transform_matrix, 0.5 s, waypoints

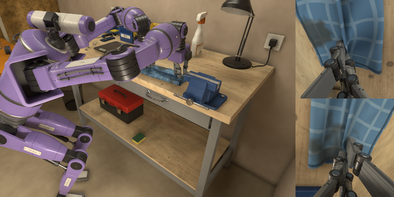R 737 -2 935, 17 19 -97, 64 72 26, 0. L 585 138 934, 17 20 -97, -64 -73 -26, 0. Camera 517 -917 1397, 5 83 -55, 100 -6 0
right matrix: -0.746 0.644 0.168 0.737 0.666 0.721 0.193 -0.002 0.003 0.255 -0.967 0.935; gripper: 0.000
left matrix: 0.751 -0.638 0.169 0.585 -0.660 -0.725 0.195 0.138 -0.002 -0.258 -0.966 0.934; gripper: 0.000

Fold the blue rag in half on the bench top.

right matrix: -0.746 0.643 0.172 0.741 0.665 0.721 0.192 0.003 0.000 0.258 -0.966 0.933; gripper: 0.028
left matrix: 0.751 -0.638 0.170 0.588 -0.661 -0.725 0.196 0.144 -0.002 -0.260 -0.966 0.932; gripper: 0.028
